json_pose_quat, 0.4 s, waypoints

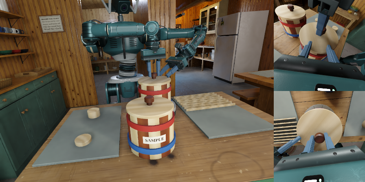R 444 130 213, 0 0 -100, 15 -99 0, 33. L 411 194 199, 37 -79 -49, -91 -42 0, 50. Base. Camera 1155 -17 372, -95 7 -32, 10 99 -8
{"right": {"position": [0.444, 0.130, 0.213], "rotation": [0.000, -0.997, -0.075, -0.001], "gripper": 0.033}, "left": {"position": [0.411, 0.194, 0.199], "rotation": [0.270, 0.728, -0.465, 0.425], "gripper": 0.050}, "base": [0.000, 0.000, 0.000]}

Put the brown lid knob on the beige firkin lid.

{"right": {"position": [0.444, 0.130, 0.209], "rotation": [0.000, -0.996, 0.085, -0.001], "gripper": 0.028}, "left": {"position": [0.412, 0.194, 0.195], "rotation": [0.267, 0.730, -0.466, 0.422]}}
